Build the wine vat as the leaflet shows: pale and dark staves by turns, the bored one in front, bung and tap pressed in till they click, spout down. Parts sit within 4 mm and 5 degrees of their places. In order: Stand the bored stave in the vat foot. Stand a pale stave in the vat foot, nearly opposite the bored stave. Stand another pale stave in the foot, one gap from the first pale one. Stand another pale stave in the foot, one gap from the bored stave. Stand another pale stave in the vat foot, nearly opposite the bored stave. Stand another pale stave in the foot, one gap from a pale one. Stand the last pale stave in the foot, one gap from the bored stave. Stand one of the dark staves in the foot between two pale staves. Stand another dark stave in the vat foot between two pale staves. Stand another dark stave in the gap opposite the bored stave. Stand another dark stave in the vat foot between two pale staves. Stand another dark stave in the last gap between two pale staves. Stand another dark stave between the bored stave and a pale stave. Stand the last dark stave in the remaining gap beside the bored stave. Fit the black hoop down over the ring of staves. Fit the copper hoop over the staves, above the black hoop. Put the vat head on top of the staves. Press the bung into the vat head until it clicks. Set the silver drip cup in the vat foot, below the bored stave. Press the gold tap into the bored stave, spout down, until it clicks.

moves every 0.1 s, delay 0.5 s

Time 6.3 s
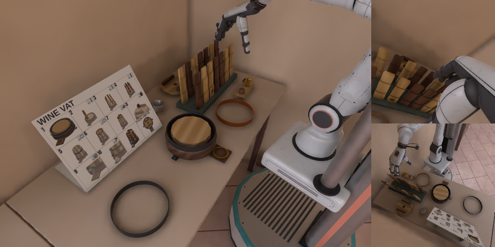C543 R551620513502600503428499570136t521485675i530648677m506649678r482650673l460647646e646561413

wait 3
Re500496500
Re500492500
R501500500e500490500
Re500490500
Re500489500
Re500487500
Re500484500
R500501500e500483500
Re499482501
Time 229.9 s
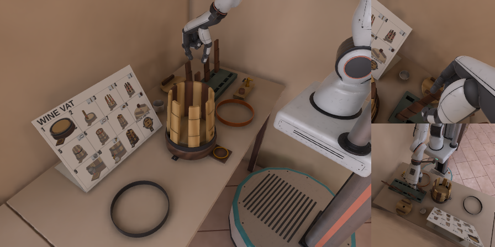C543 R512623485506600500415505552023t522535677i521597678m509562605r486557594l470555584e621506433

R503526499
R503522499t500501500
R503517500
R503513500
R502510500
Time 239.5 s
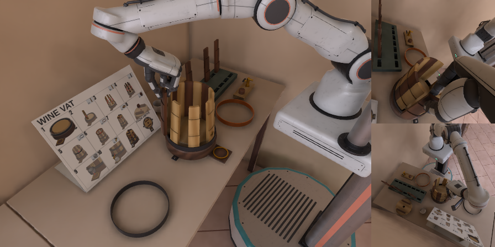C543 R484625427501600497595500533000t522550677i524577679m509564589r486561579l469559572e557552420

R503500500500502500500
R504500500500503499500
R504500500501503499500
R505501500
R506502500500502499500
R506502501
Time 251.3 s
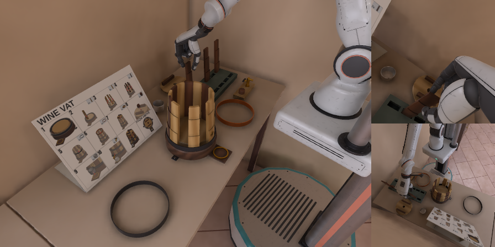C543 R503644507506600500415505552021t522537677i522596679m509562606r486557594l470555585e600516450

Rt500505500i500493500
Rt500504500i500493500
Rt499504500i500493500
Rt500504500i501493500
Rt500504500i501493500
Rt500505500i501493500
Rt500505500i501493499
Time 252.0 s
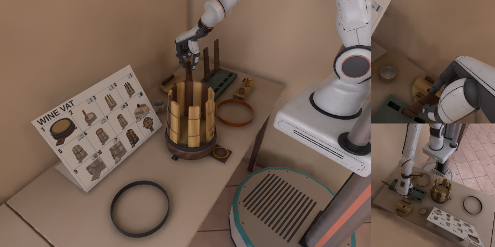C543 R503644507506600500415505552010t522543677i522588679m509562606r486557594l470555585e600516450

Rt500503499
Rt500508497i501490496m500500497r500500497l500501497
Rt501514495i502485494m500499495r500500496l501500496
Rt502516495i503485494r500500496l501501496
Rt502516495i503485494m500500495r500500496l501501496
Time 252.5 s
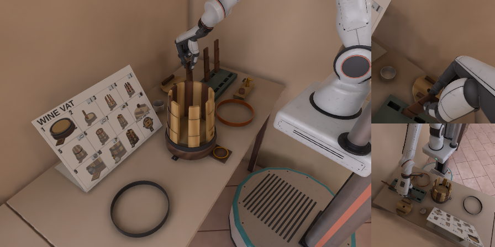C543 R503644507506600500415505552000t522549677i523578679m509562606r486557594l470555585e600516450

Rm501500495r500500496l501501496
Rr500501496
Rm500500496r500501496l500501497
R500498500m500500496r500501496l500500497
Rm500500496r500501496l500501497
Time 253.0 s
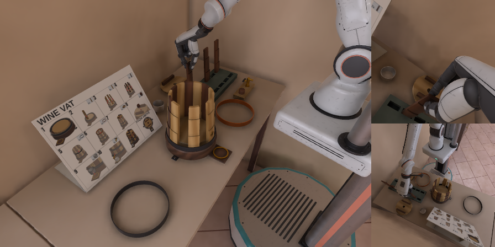C543 R503644507506600500415505552000t521549676i524576678m509561601r486557590l471556581e599516450

Rm500500496r499501497l500501497
hold
Rm500501497r499502498l499501499
R502496499
R502492499m500502499l500501499
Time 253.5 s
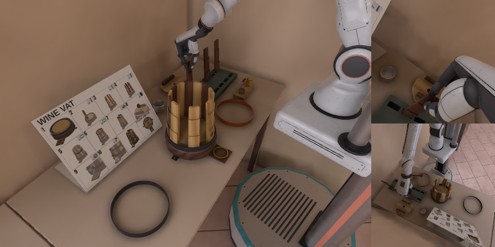C543 R502644507506600500415505552000t522550676i524577678m509562594r486558583l470557575e599516450

R501487500
R500483501
R502478499500501500500
R506475495500502500500
R511477486500504500500
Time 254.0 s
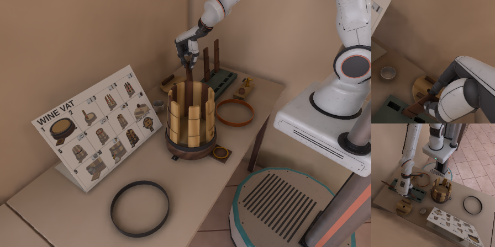C543 R503643507506600500415505552000t522550676i524577678m509563589r485560580l468559573e600515450

R515481476500507501500
R509486470500509501500
R496490467500509500500
R484493466500508499500
R477493467500508499500t503515496r500501499
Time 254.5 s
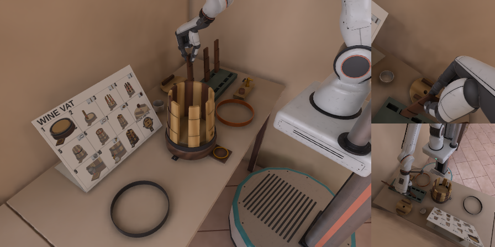C543 R504633506506600500416505554000t521550676i524577678m509564589r485560580l469559572e605512447

R475494468500508500500
R476495470500507500500
R477496471500507500500
R476495470500508500500
R475495469501509500500
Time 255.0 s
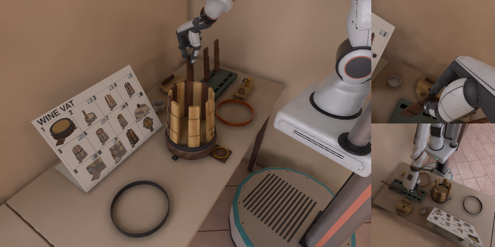C543 R502627490504600500426503567000t521550676i524577678m509564589r485560580l469559572e611509437

R474494470501510501500
R474495470500512501500
R475497471500512501500
R477498470501513500500
R480498468501514500500
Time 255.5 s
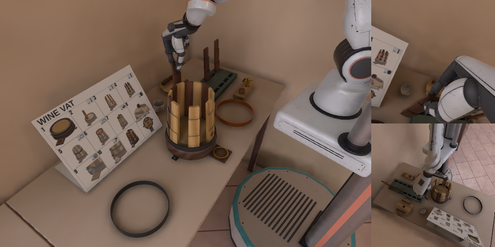C543 R488625474504600500437503578000t522550676i524577678m509564589r486561579l469559572e603511434

R484499466500515500500
R489499464499515500500
R492499462500515500500
R494498462500515500500
R498499462499515500500
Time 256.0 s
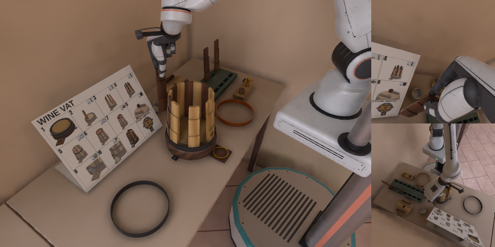C543 R474623458503600501458501591000t522550676i524577678m509564589r486561579l469559572e590517428

R503500463499515500500
R509500463499514499500
R515499464499513499500t504515495i502485495
R520500465499513499500
R523501469499512499500
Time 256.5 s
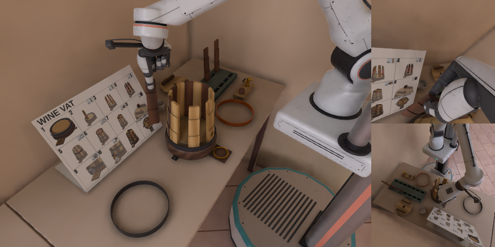C543 R469623438502600500486500599000t522550676i524577678m509564589r486561579l469559572e578526419

R526501473499511499500
R530500476499510499500
R532500481499509499500
R530500488499508499500
R526500497500506499500
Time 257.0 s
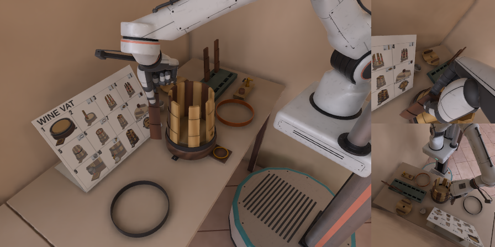C543 R476623418502600499513501599000t523550676i524577679m509564589r486561579l469559572e574531410

R522501505500504499500
R517501510500502499500
R512500510500501499500
R508499506
R504499502500501499500
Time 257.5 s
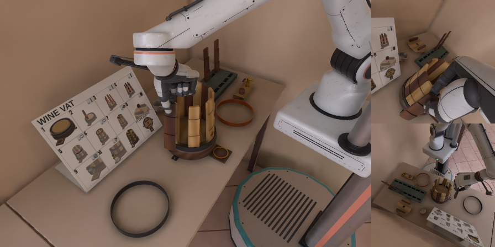C543 R491624408501600498530501595000t523550676i524577679m509564589r486561579l469559572e579527407

hold
hold
hold
hold
hold
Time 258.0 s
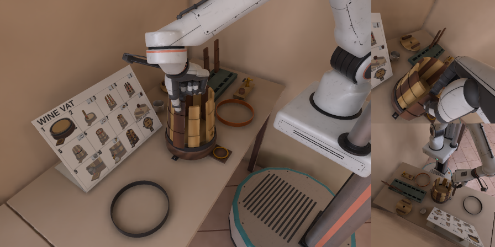C543 R497624411502600499533501594000t523550676i524577679m509564589r486561579l469559572e583523409

R501499502
hold
hold
hold
R502499500
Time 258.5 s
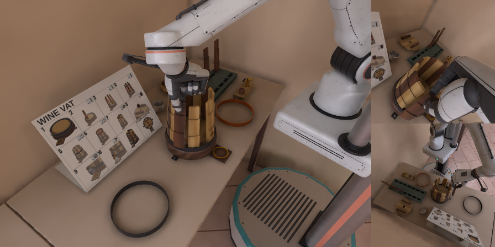C543 R497624411503600499534500594000t523550676i524577679m509564589r486561579l469559572e583524408

R503500501501500500500
R503501502502500499500
R503501502502501498500
R503502503
R504502503501501499500
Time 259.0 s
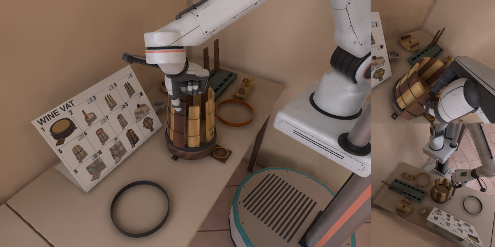C543 R497624412503600499534500594000t523550676i524577679m509564589r486561579l469559572e583524409

R504502504
R503501503501500500500
R503500503
hold
R501499501t502514496i502483494
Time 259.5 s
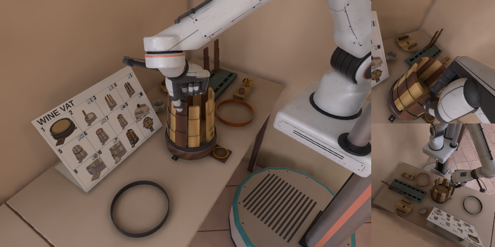C543 R499626413505600501535497594000t523550676i524577679m509564589r486561579l469559572e582524408

hold
hold
hold
R502500502
R502502504500499500500
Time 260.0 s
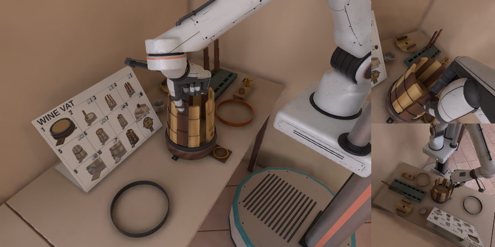C543 R500626414505600502535496594000t523550676i524577679m509564589r486561579l469559572e582524408

R502502505
R502502505
R502503503
R501504502
R501504501
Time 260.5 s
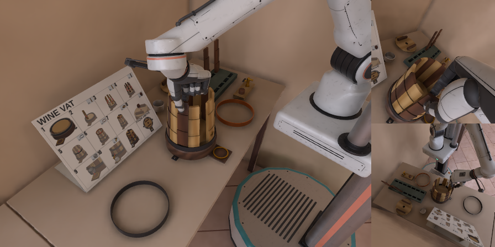C543 R500627414505600502535496594000t522550676i523577679m509564589r486561579l469559572e582524408

R502503500500499501500
R502504501
R502504501
R500504501499500500500
R500503500
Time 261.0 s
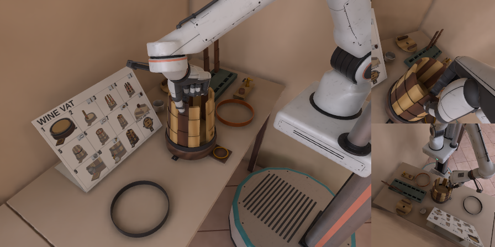C543 R500629416505600502534496594000t522550676i523577679m509564589r486561579l469559572e582524409

R501504501
R501505501
R501505501
R502503501
R502502501t501515495i503484494
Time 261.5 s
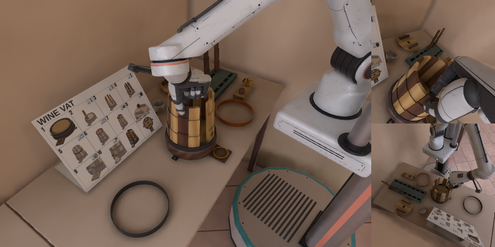C543 R500632416504600502533497594000t522550676i523577679m509564589r486561579l469559572e582524409

R502502500
hold
R501499500
hold
hold
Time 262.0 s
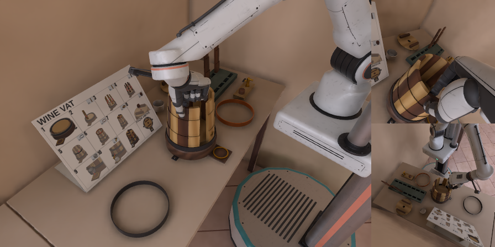C543 R500634416504600502533497594000t522550676i523577679m509564589r486561579l469559572e581525409

R501499501
hold
hold
Rt501510497i501490496
Rt500502499i500498499
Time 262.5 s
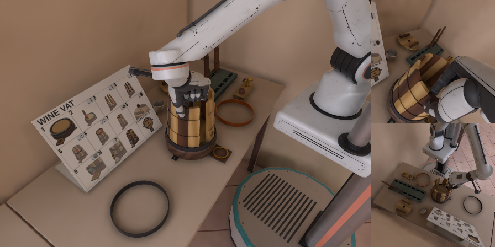C543 R500634416504600502533497594000t522550676i524576679m509564589r486561579l469559572e581525409

Rt500499500i500501500
Rt500499500i500501500
Rt500498500i500502500
Rt500498500i500502500
Rt500493500i499509499m500500503r500499502l500499502
Rt500491500i498513499m500498509r501495505l501496504
Rt500494500m500499506r500497509l500498506
Rt500499500i499506500m500497507r500499505l502497506
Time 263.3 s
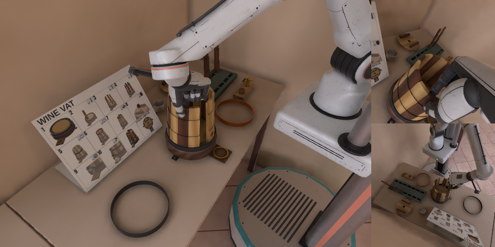C543 R500634416504600502533497594002t522548676i523578679m509564589r486561579l469559572e581525409

Rt500499500i500504500m500498506r500500503l501499508
R501496500i500504500r500500503
R501491500m499500503
R501487500m499501503r500500503
R502485501r500500503
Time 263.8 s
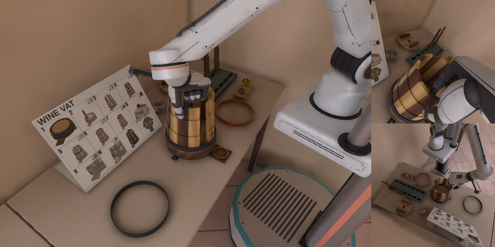C543 R500634416504600502533497594016t522539676i522590678m509563597r486557585l469556576e581525409

R502483501m500501502r500500503l501500501
R502483501r500500503
R501486501
R500488500
R501491500
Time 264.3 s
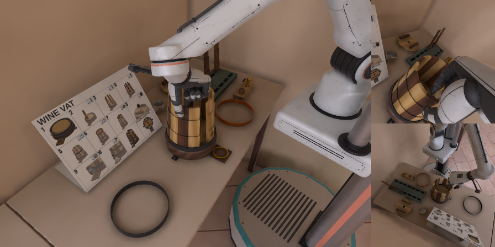C543 R500631416504600502533497594018t522539676i522595678m509561603r486557590l470555584e582524409

R502494500
hold
R501498501
hold
hold
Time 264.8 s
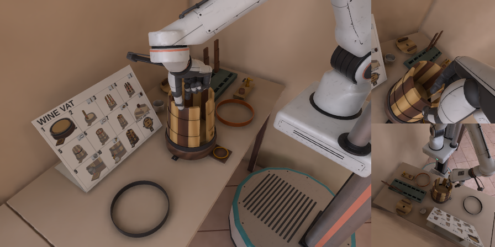C543 R500623416504600502533497594019t522538676i522596678m509562605r486557594l470555585e584522410

hold
R501499500
Re501506500
Re502510501
Re503512501
Re503513501
Re504515501
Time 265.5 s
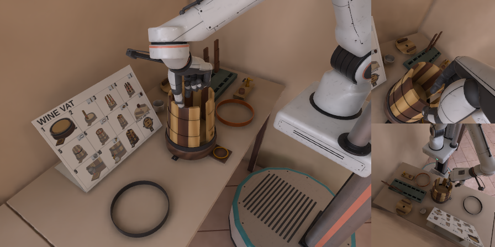C543 R500622416504600502533497594019t521538676i522596678m509562605r486557594l470555585e585522410

Re504517501
Re504518501
Re503518501
Re503518501
Re502516501
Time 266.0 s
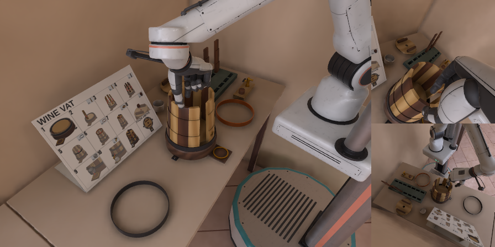C543 R500622416504600502533497594019t521538676i522596678m509562605r486557594l470555585e587526411

Re501514500
Re500512500
hold
Re499506500
hold
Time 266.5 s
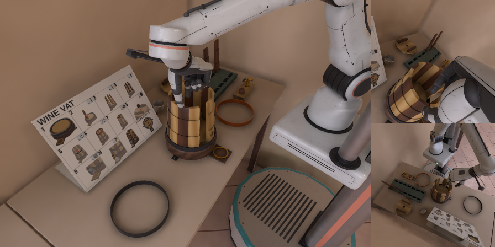C543 R500622416504600501533497594019t521538676i522596678m509562605r486557594l470555585e589535412

R501501500
hold
hold
hold
R502499506499499500500
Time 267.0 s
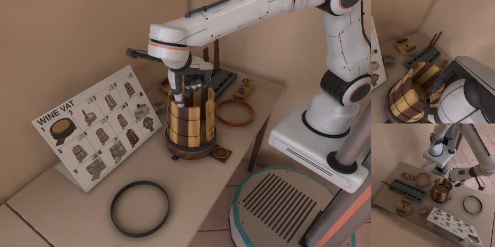C543 R500622416504600502533497594019t521538676i522596678m509562605r486557594l470555585e590540412

R503499513499497500500
R505498520499494501500t500504499i500496499m500500499r500500498l500500498
R506497524500492501500t500499500i499500500m500500501r499500500l500500499
R508496531499491500500l500501500
R510496537499490500500t500497501r500500501l500500501
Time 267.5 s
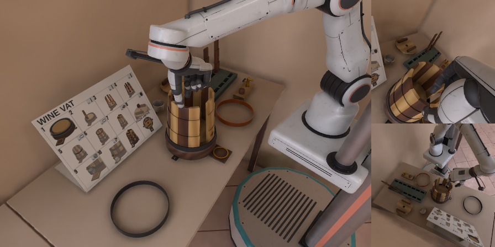C543 R500622416504600502533497594019t521538676i522596678m509562605r486557594l470555585e590541412

R511497540499489501500
R510497539500488501500
R509497538500489501500
R509497539500489500500t500499500
R510496540500488500500
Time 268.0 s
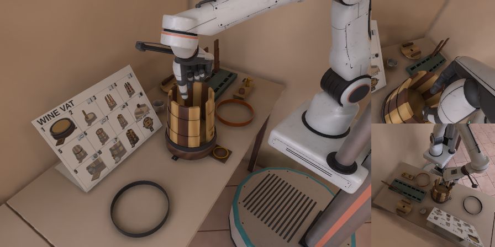C543 R503621429504600500520499598019t521538676i521596678m509561605r485557594l470556584e597536417

R510496540500488501500
R510496538499489501500
R509496538500489501500t500499500i500501500
R508498537500489501500
R508501538500489501500
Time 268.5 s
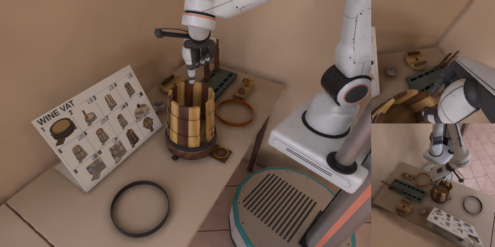C543 R507620450504600498498502600021t521537677i521596678m509561606r486557594l470555585e611530424

R509501539501489501500
R509499538501489501500
R510498537501489500500
R510499537501489500500
R509500539501489501500
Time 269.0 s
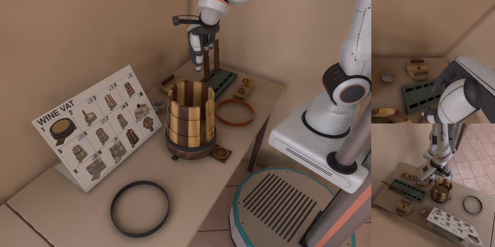C543 R511619471504600497476504597022t521536677i521597678m509561606r486557594l470555585e622528428

R508501540500489501500
R508502541500489501500
R508502541501489501500
R508500539501489500500
R509499539501489500500
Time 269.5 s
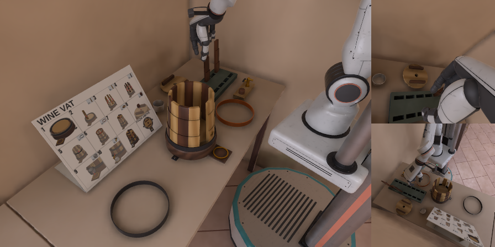C543 R515620491505600497456505589023t521536677i521598678m509562606r486557594l470555585e626528429

R508499540501489501500
R509501541500488501500
R509502540500488501500
R508503539500489501500
R507505538500489500500
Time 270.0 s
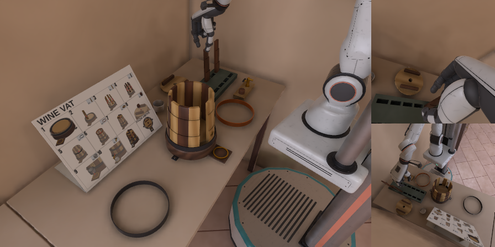C543 R519621512506600498437506578023t521536677i521598678m509562606r486557594l470555585e624528434

R506508537500490500500t500501500i500499500
R506518529501492501500t500504499i500497499m500500499r500500499l500500499
R505528518501494501500t500501500i500499500r500501500l501500500
R504532507t500503500i500498500
R503530500t501506499i501495499m500500496r500501497l500501497
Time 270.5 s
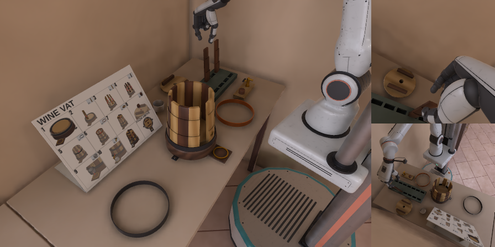C543 R523622533506600498422506562023t521536677i521598678m509562606r486557594l470555585e619530444

R502523497t501500500i500501500m500500501r500499500l499500500
R501518497t500498500i499501500r500499501l500500501
R502514498i499502501
R502510498
R502504498
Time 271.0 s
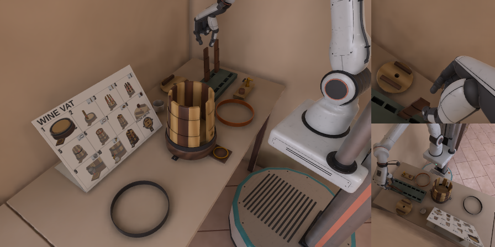C543 R525635544507600499415506552019t521539676i522596678m509561605r486558594l470555585e613535455

hold
hold
hold
hold
hold
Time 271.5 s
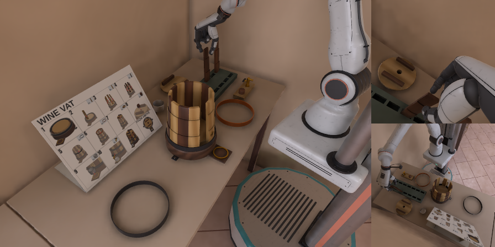C543 R525644543506600499415506553019t522538676i522596678m509561606r486557594l470556585e612536457

R501500499
R500500499
R500499499
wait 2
Rt500504500i500495500
hold
Rt500504500i500495500
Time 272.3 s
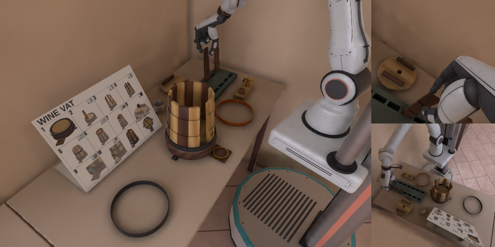C543 R525644543506600500415505553019t522538676i522596678m509561606r486557594l470556585e612536457

Rt499503500i500495500
Rt499503500i500495500
Rt500503500i501494500
Rt500503500i500494500
Rt500503500i500494500
Rt500503500i500494500
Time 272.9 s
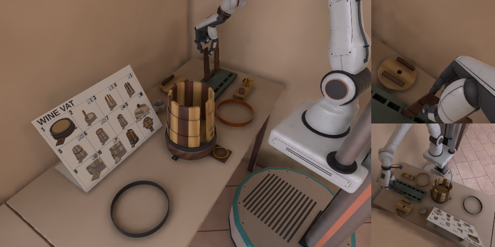C543 R525644543506600500415505553013t522542676i522591678m509561606r486557594l470556585e612536457

Rt500503500i501494500
Rt500504500i501494500
Rt500501501
Rt500504499i501494498m500500499r500501499l500500499
Rt501510496i502489495m500500496r500500496l500500496
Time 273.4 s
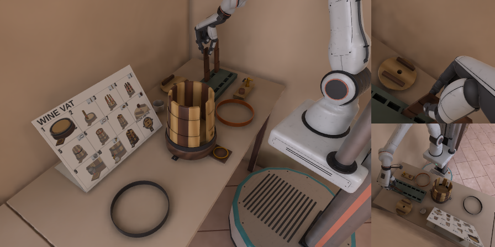C543 R525644543506600500415505553004t521547676i522582679m509561606r486557594l470556585e612536457

Rt501516495i502486494m500499495r500500496l501500496
R501499499t502515495m500500495r500500496l501501496
Rt502515496i502486495m500500495r500500496l501501496
R501497499m500500495r500500496
R501494500m500500496r500501496l500501497
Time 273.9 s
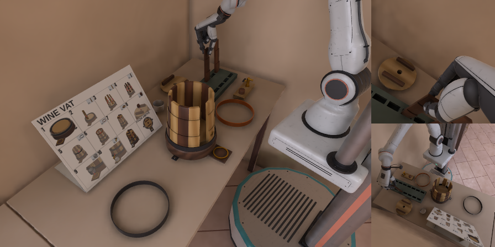C543 R525644543506600500415505553000t521548677i523577679m509561605r486557593l470556584e612536457

R501489500m500500496r500501496l500501497
R501484500m500500496r499501496l500501497
R503479499m500500496r499501496l500501497
R506476496m500501496l500501497
R514477491
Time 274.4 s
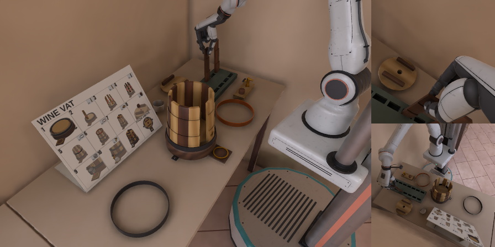C543 R525643543506600500415505553000t521550676i523577678m509561597r486557586l470557578e612536457

R522482484500499501500m500502498r500502499l500501499
R524486477
R519489470500498500500
R512492465499498500500r499502499
R507496462499498500500
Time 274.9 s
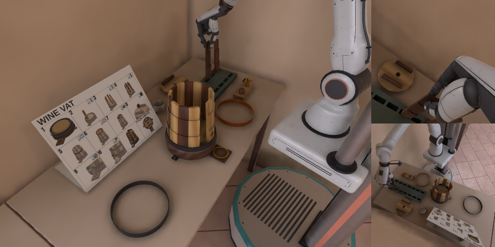C543 R527634542506600500415505553000t521550676i523577678m509562591r486558581l469559573e614534453

R505497460499497500500
R504497460499497499500
R504498461499497499500
R504499462499497500500
R504499462499497500500
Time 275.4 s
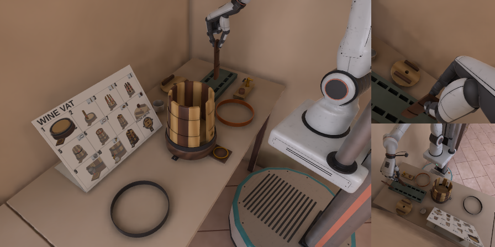C543 R536628527504600501414503551000t521550676i523577678m509564590r486561580l469560572e625529440

R502498461499497500500
R502498461499497500500
R503498462499497500500
R504498462499497500500
R504497463499497500500
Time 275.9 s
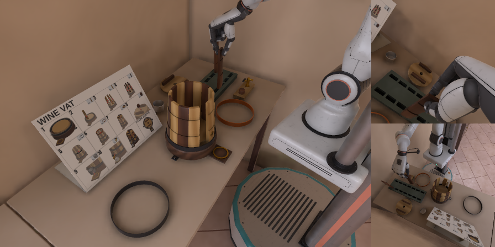C543 R538627506504600502411502546000t521550676i523577678m509564590r485561580l469560572e635527426

R504496461499497500500
R505496460499497500500
R504497460498497500500
R502498461498497500500
R500498461499496499500
